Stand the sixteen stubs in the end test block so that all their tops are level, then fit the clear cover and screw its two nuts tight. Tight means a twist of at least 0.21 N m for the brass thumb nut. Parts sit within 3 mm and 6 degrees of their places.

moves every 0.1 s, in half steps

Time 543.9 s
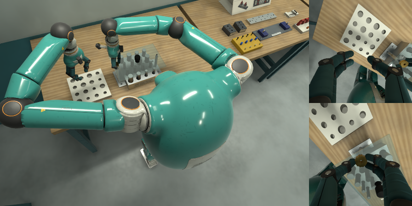C563 R466692401500600500506500600021t500480645i512519646m488518646e540641416 L431677373500600500558500581031t500525646i512476646m488476647e413625301

R501506498
R500508500
R500508500
R500508500
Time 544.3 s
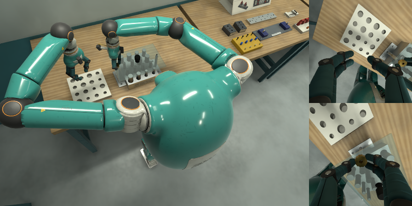C563 R467694401500600500506500600021t500480645i512519646m488518646e540642416 L431677373500600500558500581031t500525646i512476646m488476647e413625301

R498508499
R498506499501508498500
R500502500500522500500t500511496i500490497m500493498
R500502500500534500500t500513495i500489496m500491497e500496500
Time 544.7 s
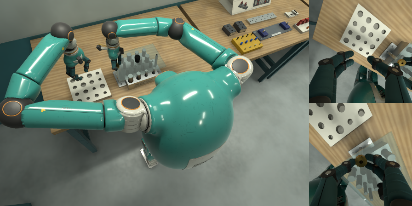C563 R467695401500600500510500599021t500480645i512519646m488518646e540642416 L431677373500600500558500581031t500525646i512476646m488476647e413625301

R499502502500538500500t500514495i500488496m500490497
R497502501500536500500
R498502499500536500500
R498502499500530500500
